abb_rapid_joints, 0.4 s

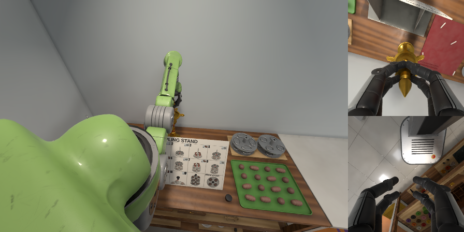R joints -10 -50 17 119 148 104 68, 192 -176 808, 0 0 -100, 0 100 0, 29, tips 18 -23 147, 18 23 146, -18 23 146, -18 -23 147. L joints 41 38 62 17 68 -157 -4, 497 563 1165, 0 0 -100, -86 50 0, 0, tips 18 4 145, 18 -5 145, -18 -19 146, -18 16 146. Torso joints 800. Base. Head 50 42. Camera 87 66 1654, 48 57 -67, 77 -64 0
T_ROB_R: MoveAbsJ [-10.3,-49.8,17.1,118.7,147.5,103.8,67.7], vmax, fine, tool0;
T_ROB_R: g_MoveTo 29.4;
T_ROB_R: Set_thumb [18.4,-22.8,146.6];
T_ROB_R: Set_index [18.4,22.6,146.3];
T_ROB_R: Set_middle [-18.4,22.6,146.3];
T_ROB_R: Set_ring [-18.4,-22.6,146.6];
T_ROB_L: MoveAbsJ [41.3,37.5,62.0,16.6,67.8,-156.6,-3.9], vmax, fine, tool0;
T_ROB_L: g_MoveTo 0.0;
T_ROB_L: Set_thumb [18.5,4.3,144.6];
T_ROB_L: Set_index [18.4,-4.9,144.7];
T_ROB_L: Set_middle [-18.4,-18.6,145.9];
T_ROB_L: Set_ring [-18.4,16.1,145.9];
Set_torso [800.1];
Set_base [0.0,0.0,0.0];
Set_head [49.9,42.0];

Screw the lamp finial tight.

T_ROB_R: MoveAbsJ [-10.3,-49.6,16.5,119.2,147.4,104.0,67.7], vmax, fine, tool0;
T_ROB_R: Set_thumb [18.4,-23.0,146.6];
T_ROB_R: Set_index [18.4,22.8,146.3];
T_ROB_R: Set_middle [-18.4,22.8,146.3];
T_ROB_R: Set_ring [-18.4,-22.7,146.5];
T_ROB_L: MoveAbsJ [41.8,37.2,63.1,15.6,66.9,-155.8,-21.0], vmax, fine, tool0;
T_ROB_L: Set_thumb [18.5,-20.9,127.1];
T_ROB_L: Set_index [18.4,31.2,117.7];
T_ROB_L: Set_middle [-18.4,23.4,120.4];
T_ROB_L: Set_ring [-18.4,-24.5,119.7];
